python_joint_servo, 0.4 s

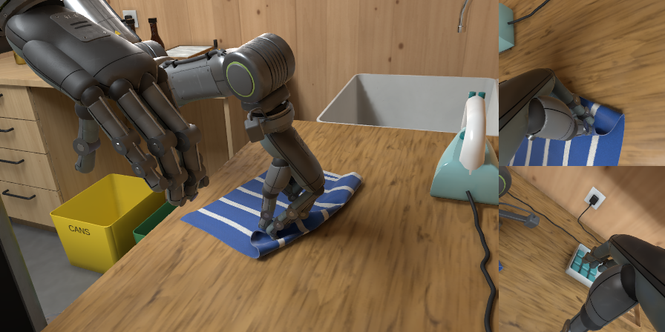R joints 42 8 113 5 -116 13, 680 -203 225, 0 0 -100, 100 0 0, 114, tips 18 -13 147, 25 124 148, 5 125 149, -15 125 145, -33 123 122. L joints 54 -10 54 -11 -100 42, 722 27 28, -45 -10 -89, -80 -39 45, 0, tips 17 -49 150, 29 -60 150, 8 -63 151, -12 -50 67, -26 -49 61. Torso joints 851. Camera 961 -512 410, -40 81 -43, 91 41 -7
right.servo_j([0.727, 0.142, 1.968, 0.088, -2.022, 0.232])
right.gripper.move(0.114)
right.move_thumb(0.018, -0.013, 0.147)
right.move_index(0.025, 0.124, 0.148)
right.move_middle(0.005, 0.125, 0.149)
right.move_ring(-0.015, 0.125, 0.145)
right.move_little(-0.033, 0.123, 0.122)
left.servo_j([0.935, -0.169, 0.939, -0.190, -1.746, 0.727])
left.gripper.move(0.000)
left.move_thumb(0.017, -0.049, 0.150)
left.move_index(0.029, -0.060, 0.150)
left.move_middle(0.008, -0.063, 0.151)
left.move_ring(-0.012, -0.050, 0.067)
left.move_little(-0.026, -0.049, 0.061)
torso.move(0.851)

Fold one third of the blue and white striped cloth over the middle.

left.servo_j([0.934, -0.171, 0.999, -0.167, -1.757, 0.691])
left.move_thumb(0.019, -0.069, 0.143)
left.move_index(0.026, -0.052, 0.147)
left.move_middle(0.007, -0.053, 0.146)
left.move_ring(-0.012, -0.051, 0.067)
left.move_little(-0.025, -0.049, 0.061)
